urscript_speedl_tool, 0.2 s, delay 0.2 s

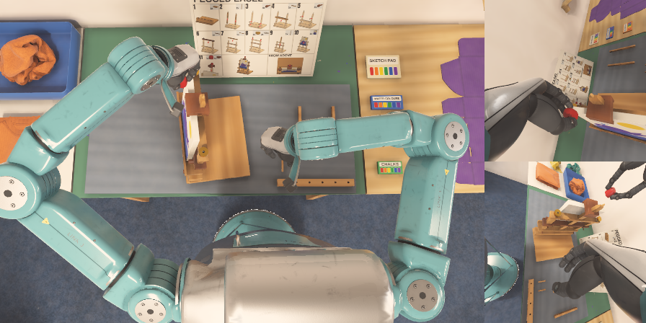R 99 774 148, 26 94 -23, -70 35 62, 32, tips 15 24 124, 24 71 125, 6 71 125. L -133 707 315, -20 98 -2, -59 -14 -80, 17, tips 16 -30 124, 24 -62 126, 6 -62 125. Base. Camera 1154, 0 98 18, 100 0 0

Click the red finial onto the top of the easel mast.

speedl(in_tool([0.000, 0.000, 0.000, 0.00, 0.00, 0.00]), a=5) # right
rq_move(169) # right
set_thumb([0.000, 0.000, 0.000]) # right
set_index([0.000, 0.000, 0.000]) # right
set_middle([0.000, 0.000, 0.000]) # right
speedl(in_tool([0.090, -0.004, -0.014, 0.00, 0.00, 0.00]), a=5) # left
rq_move(248) # left
set_thumb([0.000, 0.000, 0.000]) # left
set_index([0.000, 0.000, 0.000]) # left
set_middle([0.000, 0.000, 0.000]) # left
set_base([0.000, 0.000, 0.00])
